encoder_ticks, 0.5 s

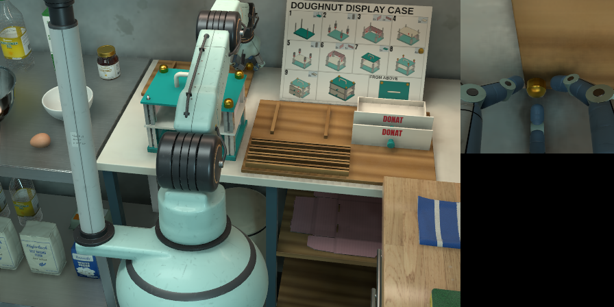R joints 0 60 48 -1 38 -59, 778 0 37, 45 -1 -89, 46 86 22, 37, tips 0 -27 147, 23 13 147, -23 13 146. Torso joints 280. Base. Camera -1022 -283 1088, 77 15 -61, 17 -99 -3
2046,2727,2595,2037,2477,1381,37,0,-27,147,23,13,147,-23,13,146,280,0,0,2048

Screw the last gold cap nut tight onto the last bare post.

2046,2732,2592,2037,2474,1382,35,0,-26,147,22,13,147,-22,13,146,280,0,0,2048
